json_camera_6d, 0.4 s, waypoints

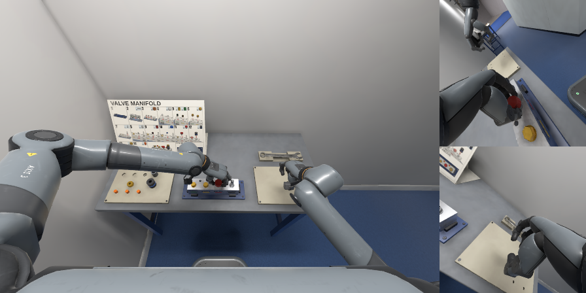R 270 135 665, 0 63 78, -1 -78 63, 16, tips 17 24 107, 26 69 109, 6 44 75, -13 40 66. L -7 162 723, 0 61 79, -100 -4 3, 26, tips 18 -25 123, 25 -67 124, 6 -68 124, -13 -42 57. Base. Head 0 52. Camera 752, 0 -62 -78
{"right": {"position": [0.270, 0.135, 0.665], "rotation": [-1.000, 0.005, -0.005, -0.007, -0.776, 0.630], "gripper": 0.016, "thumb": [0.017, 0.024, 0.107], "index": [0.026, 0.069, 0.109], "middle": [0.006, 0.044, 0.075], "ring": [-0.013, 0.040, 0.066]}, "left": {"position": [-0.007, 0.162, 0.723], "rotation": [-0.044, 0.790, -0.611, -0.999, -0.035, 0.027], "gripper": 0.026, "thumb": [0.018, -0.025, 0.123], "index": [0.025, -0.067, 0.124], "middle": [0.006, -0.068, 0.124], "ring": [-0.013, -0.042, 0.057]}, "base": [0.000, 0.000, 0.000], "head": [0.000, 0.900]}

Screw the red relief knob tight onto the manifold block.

{"right": {"position": [0.270, 0.134, 0.665], "rotation": [-1.000, 0.009, -0.003, -0.009, -0.780, 0.625], "gripper": 0.016, "thumb": [0.017, 0.023, 0.108], "index": [0.026, 0.069, 0.109], "middle": [0.006, 0.044, 0.074], "ring": [-0.013, 0.040, 0.066]}, "left": {"position": [-0.007, 0.160, 0.725], "rotation": [-0.626, 0.613, -0.483, -0.780, -0.492, 0.386], "gripper": 0.012, "thumb": [0.016, -0.036, 0.121], "index": [0.025, -0.063, 0.124], "middle": [0.006, -0.064, 0.123], "ring": [-0.014, -0.043, 0.057]}, "base": [0.000, 0.000, 0.000], "head": [0.002, 0.900]}
